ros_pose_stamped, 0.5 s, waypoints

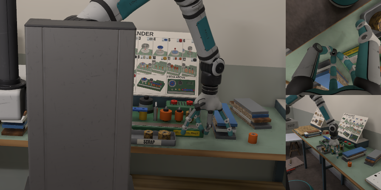R 331 -463 21, 0 1 -100, 100 -4 0, 17, tips 0 -17 146, 89 -29 145, 10 14 146, -9 13 146, -90 -29 145. Base. Camera -1178 -19 646, 94 -12 -31, -11 -99 5
pose: {position: {x: 0.3310, y: -0.4635, z: 0.0213}, orientation: {x: -0.722, y: -0.692, z: -0.005, w: 0.001}}
gripper: {position: 0.0170}
thumb: {thumb_x: 0.0000, thumb_y: -0.0169, thumb_z: 0.1457}
index: {index_x: 0.0887, index_y: -0.0292, index_z: 0.1448}
middle: {middle_x: 0.0100, middle_y: 0.0137, middle_z: 0.1459}
ring: {ring_x: -0.0091, ring_y: 0.0128, ring_z: 0.1458}
little: {little_x: -0.0898, little_y: -0.0288, little_z: 0.1451}
base: {forward: 0.0000, left: 0.0000, turn_left: 0.000}

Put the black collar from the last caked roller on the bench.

pose: {position: {x: 0.3153, y: -0.4664, z: -0.0220}, orientation: {x: -0.717, y: -0.697, z: 0.000, w: 0.001}}
gripper: {position: 0.0022}
thumb: {thumb_x: 0.0000, thumb_y: -0.0097, thumb_z: 0.1419}
index: {index_x: 0.0888, index_y: -0.0293, index_z: 0.1447}
middle: {middle_x: 0.0054, middle_y: 0.0073, middle_z: 0.1422}
ring: {ring_x: -0.0042, ring_y: 0.0072, ring_z: 0.1420}
little: {little_x: -0.0897, little_y: -0.0287, little_z: 0.1452}
